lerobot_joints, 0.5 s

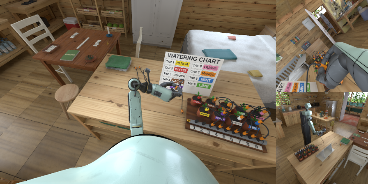R joints -19 15 111 -89 -106 138, 567 -109 1074, 68 -71 -21, -72 -69 0, 1, tips 23 41 128, 25 68 130, 8 54 76, -14 51 68. Torso joints 602. Base. Camera 102 18 1575, 59 15 -79, 25 -97 0
{"j1.pos": -18.7, "j2.pos": 15.0, "j3.pos": 110.9, "j4.pos": -89.4, "j5.pos": -105.7, "j6.pos": 137.9, "grip.pos": 1, "thumb_x.pos": 23.2, "thumb_y.pos": 40.9, "thumb_z.pos": 128.5, "index_x.pos": 24.7, "index_y.pos": 67.7, "index_z.pos": 129.8, "middle_x.pos": 8.2, "middle_y.pos": 54.1, "middle_z.pos": 76.0, "ring_x.pos": -13.6, "ring_y.pos": 51.3, "ring_z.pos": 67.6, "t1.pos": 602.1, "forward.pos": 0.0, "left.pos": 0.0, "turn_left.pos": 0.0}

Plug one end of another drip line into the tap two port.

{"j1.pos": -12.9, "j2.pos": 7.3, "j3.pos": 112.0, "j4.pos": -85.1, "j5.pos": -99.1, "j6.pos": 144.7, "grip.pos": 0, "thumb_x.pos": 25.2, "thumb_y.pos": 52.7, "thumb_z.pos": 122.8, "index_x.pos": 26.6, "index_y.pos": 57.6, "index_z.pos": 124.6, "middle_x.pos": 8.2, "middle_y.pos": 53.3, "middle_z.pos": 76.6, "ring_x.pos": -13.6, "ring_y.pos": 51.3, "ring_z.pos": 67.5, "t1.pos": 602.1, "forward.pos": 0.0, "left.pos": 0.0, "turn_left.pos": 0.0}
